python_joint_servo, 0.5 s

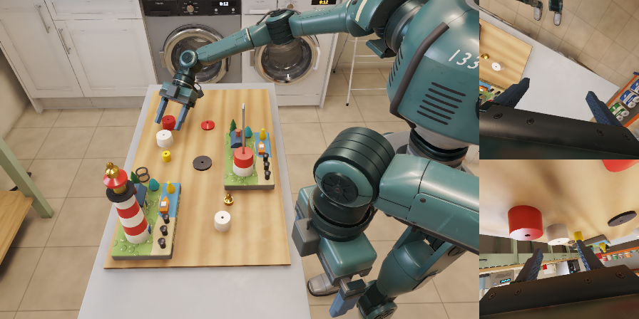R joints 51 54 -64 45 134 -53 -86, 589 -425 919, 53 57 -63, -72 69 2, 66. L joints 124 53 -117 111 -71 84 -128, 420 240 1149, 0 0 -100, 0 100 0, 110. Torso joints 504. Base. Camera 582 422 1595, -18 -67 -72, -96 27 -1
right.servo_j([0.885, 0.934, -1.121, 0.789, 2.347, -0.925, -1.503])
right.gripper.move(0.066)
left.servo_j([2.160, 0.922, -2.048, 1.938, -1.246, 1.460, -2.226])
left.gripper.move(0.110)
torso.move(0.504)
base.move(0.000, 0.000, 0.000)

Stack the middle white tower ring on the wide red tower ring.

right.servo_j([0.883, 0.832, -1.106, 0.661, 2.337, -0.932, -1.557])
